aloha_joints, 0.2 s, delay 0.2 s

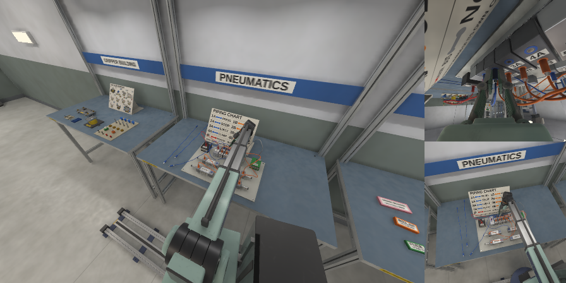R joints 97 85 187 187 28 -106 -125, 59 -758 79, 50 29 -82, -51 86 0, 10. Torso joints 712. Base. Camera -22 87 851, 20 -73 -65, -96 -27 0
[1.697, 1.479, 0.187, 0.187, 0.496, -1.847, -2.182, 0.11, 0.712, 0.000, 0.000, 0.000]

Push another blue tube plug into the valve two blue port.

[1.699, 1.481, 0.187, 0.187, 0.496, -1.850, -2.182, 0.26, 0.713, 0.000, 0.000, 0.000]
